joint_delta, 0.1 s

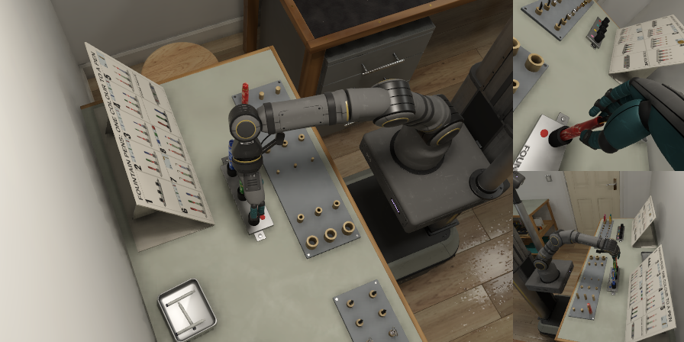R joints -5 37 -22 60 50 86 -92, 561 46 964, 0 0 -100, 25 97 0, 21, tips 13 23 104, 18 56 105, 3 57 105. Torso joints 434. Base. Camera 776 476 2148, -19 -39 -90, -92 38 3

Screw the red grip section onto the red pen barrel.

R505506502491502508497501t500500500i500500500m500501500 B500500500
